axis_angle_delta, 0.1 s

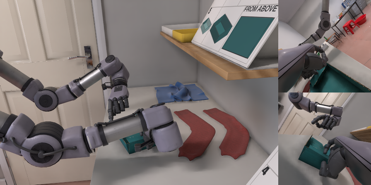R 612 -113 38, 1 50 -87, 1 87 50, 12, tips 15 27 108, 23 65 110, 5 44 74, -11 40 66, -27 37 60. L 539 -10 91, 1 -41 -91, 40 84 -37, 0, tips 32 -75 98, 26 -110 122, 5 -40 64, -11 -38 58, -27 -36 55. Base. Camera 413 -789 490, 25 90 -35, 95 -29 -6

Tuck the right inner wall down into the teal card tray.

right position: 0.0 0.0 0.0; gripper: 1.1; thumb: 0.0 0.0 0.0; index: 0.0 0.0 0.0; middle: 0.0 0.0 0.0; ring: 0.0 0.0 0.0; little: 0.0 0.0 0.0
left position: 0.0 0.0 0.0; gripper: 4.3; thumb: -1.2 7.3 2.9; index: 0.0 0.5 0.3; middle: 0.0 0.0 0.6; ring: 0.0 -0.1 0.4; little: 0.0 -0.1 0.3
base: 0.0 0.0 0.0
